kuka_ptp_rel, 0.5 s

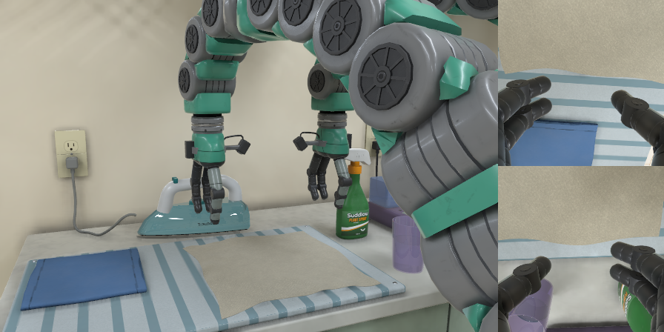R joints 20 2 -14 25 29 26 10, 491 -260 1041, 1 0 -100, 83 -56 0, 55, tips 0 -37 145, 12 35 147, -12 35 147. L joints -19 13 -3 12 4 31 -11, 637 -41 1041, 0 0 -100, -83 55 0, 56, tips 0 37 146, 12 -36 147, -12 -36 147. Camera 141 540 1266, 56 -81 -18, -82 -57 0

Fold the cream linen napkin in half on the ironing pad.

R: PTP_REL {A1 -5.92, A2 0.51, A3 -0.12, A4 3.12, A5 2.26, A6 -4.16, A7 -0.23}
R: GRIP(40.9)
R: SET_thumb({thumb_x 0.0, thumb_y 9.9, thumb_z -1.3})
R: SET_index({index_x 0.0, index_y -7.8, index_z -1.1})
R: SET_middle({middle_x 0.0, middle_y -7.8, middle_z -1.1})
L: PTP_REL {A1 -0.98, A2 -0.75, A3 -0.36, A4 4.14, A5 0.85, A6 -4.93, A7 -0.89}
L: GRIP(56.1)
